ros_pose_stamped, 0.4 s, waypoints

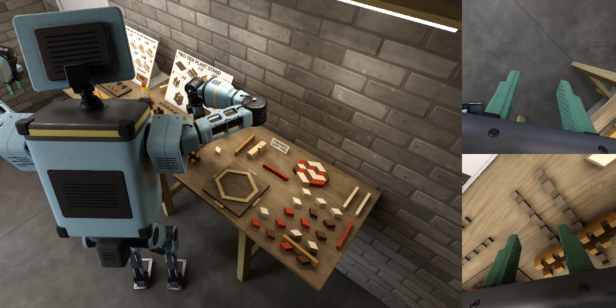R 382 -289 135, 3 4 -100, -91 -40 -4, 46. L 537 647 205, 4 26 -97, 99 -15 0, 46. Base. Camera -680 -474 1076, 67 1 -74, 2 -100 0
right_pose: {position: {x: 0.3816, y: -0.2889, z: 0.1353}, orientation: {x: -0.838, y: 0.546, z: -0.001, w: 0.024}}
right_gripper: {position: 0.0458}
left_pose: {position: {x: 0.5370, y: 0.6470, z: 0.2046}, orientation: {x: -0.752, y: -0.646, z: -0.099, w: 0.086}}
left_gripper: {position: 0.0458}
base: {forward: 0.0000, left: 0.0000, turn_left: 0.000}

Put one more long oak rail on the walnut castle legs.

right_pose: {position: {x: 0.3850, y: -0.3348, z: 0.1041}, orientation: {x: -0.713, y: 0.701, z: 0.001, w: 0.002}}
left_pose: {position: {x: 0.5372, y: 0.6471, z: 0.2044}, orientation: {x: -0.752, y: -0.646, z: -0.099, w: 0.087}}
